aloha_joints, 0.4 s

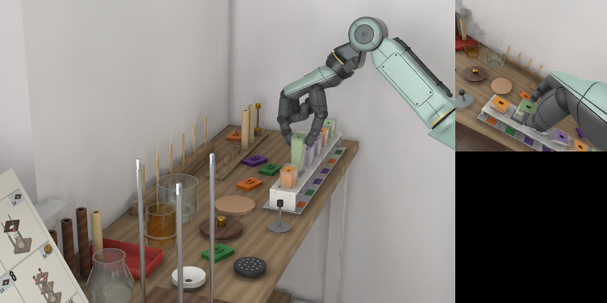R joints -38 -4 133 13 -94 -4, 355 311 133, -11 9 -99, 64 77 0, 13, tips 20 33 148, 21 75 150, 8 54 76, -13 51 67. Torso joints 653. Base. Camera -1054 955 681, 88 -30 -35, -32 -95 1
[-0.664, -0.065, 2.328, 0.235, -1.641, -0.069, 0.11, 0.020, 0.033, 0.148, 0.021, 0.075, 0.150, 0.008, 0.054, 0.076, -0.013, 0.051, 0.067, 0.653, 0.000, 0.000, 0.000]

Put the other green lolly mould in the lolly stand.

[-0.662, -0.072, 2.324, 0.235, -1.628, -0.072, 0.00, 0.020, 0.040, 0.147, 0.022, 0.069, 0.148, 0.008, 0.054, 0.076, -0.013, 0.051, 0.067, 0.653, 0.000, 0.000, 0.000]
